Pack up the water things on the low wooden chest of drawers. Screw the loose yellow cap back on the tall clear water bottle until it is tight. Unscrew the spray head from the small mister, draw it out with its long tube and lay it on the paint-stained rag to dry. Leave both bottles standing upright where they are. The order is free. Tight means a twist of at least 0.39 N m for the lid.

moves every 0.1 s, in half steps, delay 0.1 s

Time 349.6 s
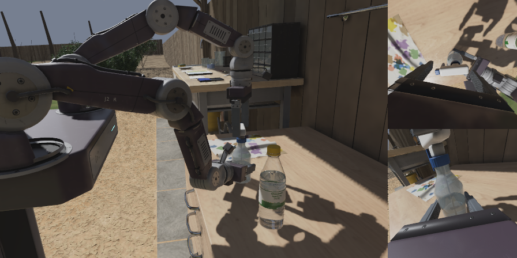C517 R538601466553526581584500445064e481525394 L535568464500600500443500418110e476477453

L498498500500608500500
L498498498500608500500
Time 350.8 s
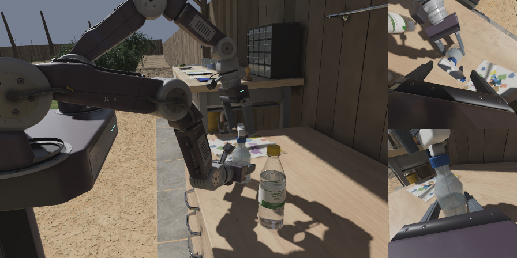C517 R538601466553526581584500445064e481525394 L536568463528596498477509597110e467464453

L500496500518558468500
L500496500514538480500
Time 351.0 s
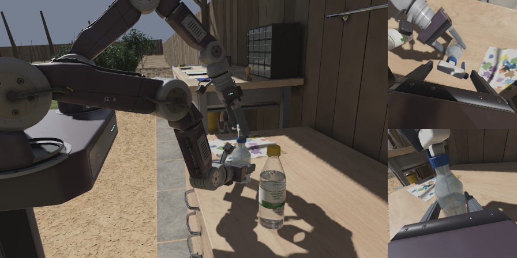C517 R538601466553526581584500445064e481525394 L536568463539592497500503600110e464461454

hold
L500498500502504498500
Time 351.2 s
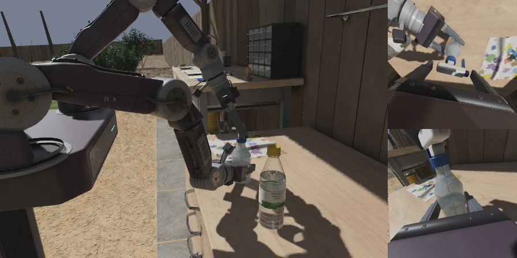C517 R538601466553526581584500445064e481525394 L536568463542591497507500600110e463461454

hold
L498498498
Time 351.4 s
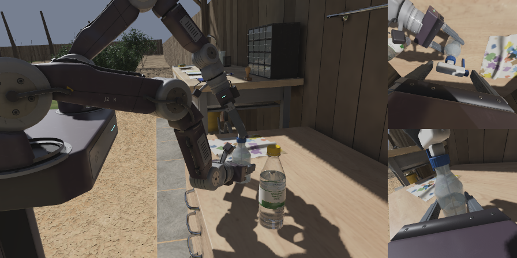C517 R538601466553526581584500445064e481525394 L536568464542590497507500600110e463461454

L498498498500500500460
L498498498500500500460
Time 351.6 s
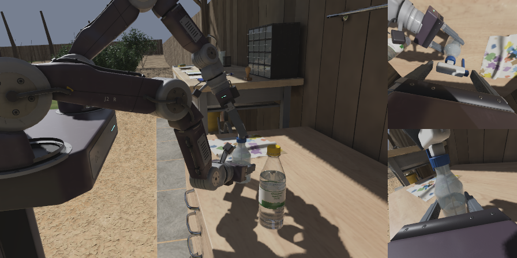C517 R538601466553526581584500445064e481525394 L536568464542591497507500600107e463461454

L498498498500500500460
L498498498500500500460
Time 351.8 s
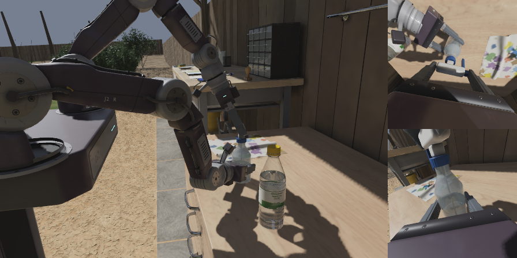C517 R538601466553526581584500445064e481525394 L536568464542590497507500600089e463461454

L498498496500500500490
L498498496500492500490
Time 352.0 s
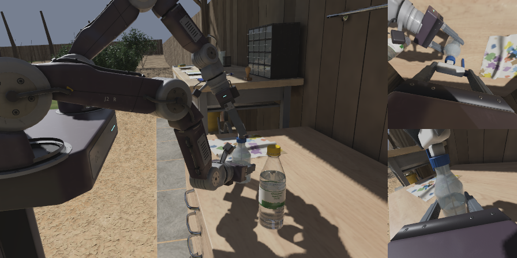C517 R538601465553526581584500445064e481525394 L536568464543590497507500600089e463461454

L498498498500482500490
L496498498500472500500
